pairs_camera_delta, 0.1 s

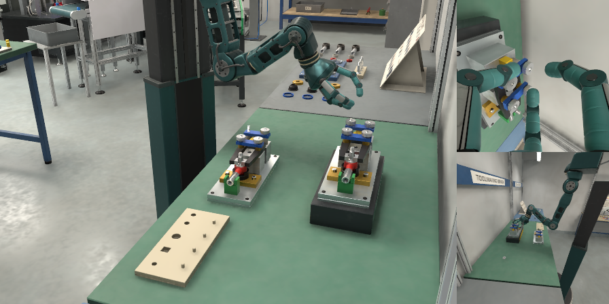R 347 -147 1384, 73 66 -14, 23 -44 -87, 37, tips 0 -27 152, 23 13 152, -23 13 152. Base. Camera 699, -2 -90 -43

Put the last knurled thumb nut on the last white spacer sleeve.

position x=+14 y=-11 z=+24 rotation rx=-16.5 ry=-17.9 rz=+0.9 grip=-1 index index_x=+0 index_y=+0 index_z=+0 middle middle_x=+0 middle_y=+0 middle_z=+0 | base forward=+0 left=+0 turn_left=+0.0
